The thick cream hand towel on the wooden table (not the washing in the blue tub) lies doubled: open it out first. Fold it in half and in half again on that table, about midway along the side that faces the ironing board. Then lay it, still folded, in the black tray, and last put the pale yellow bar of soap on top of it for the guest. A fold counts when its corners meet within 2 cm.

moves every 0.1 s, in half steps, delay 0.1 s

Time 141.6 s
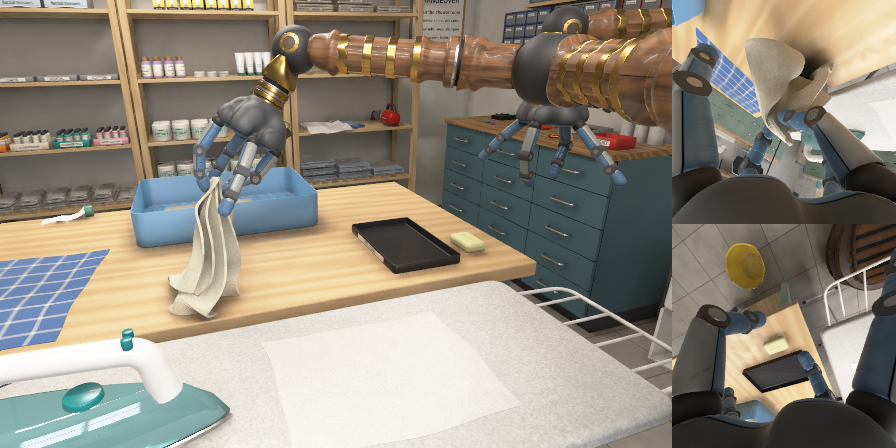C521 R608560480500600500422500438075t500453679i646500657m500547679r354500657e711490461 L448559448447583482578556526006t500501674i616500677m500476678r384500677e581505425

L572574506495500514500
L566570505494500509500
L561564504496500505500e550556483
L556560505e541540484
L552556506e534536485
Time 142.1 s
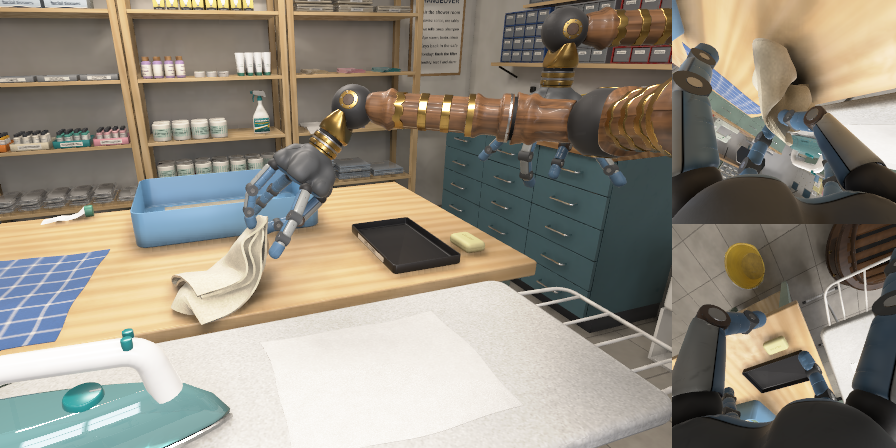C521 R608561480500600500422500438075t500453679i646500657m500547679r354500657e711490461 L466578450439576480573565524006t500501674i616500677m500476678r384500677e603525421

L552554506e531536484
L549546505e526532485
L544538505e525522486
L538528504
L532522503
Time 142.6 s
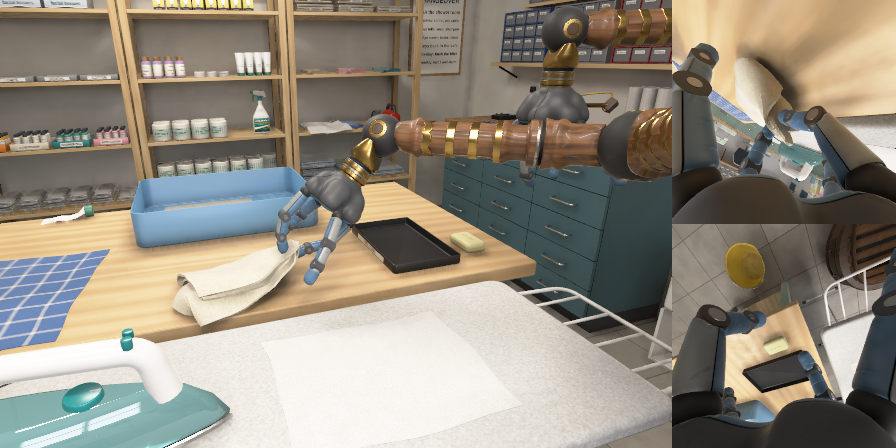C521 R608561480500600500422500438075t500453679i646500657m500547679r354500657e711490461 L480591452439576480572565524006t500501674i616500677m500476678r384500677e614533416

L519512498
hold
L499500498
hold
hold
